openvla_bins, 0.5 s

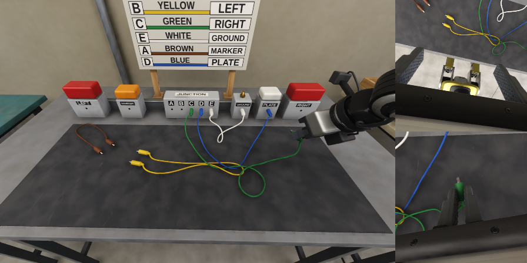R 272 9 427, -11 30 95, 98 -15 16, 11. L -106 -242 196, 0 73 68, 100 0 0, 110. Base. Head 0 43. Camera 386, 0 -73 -68

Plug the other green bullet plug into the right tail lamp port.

179 115 161 128 149 147 0 128 128 128 128 128 128 255 128 128 128 128 128
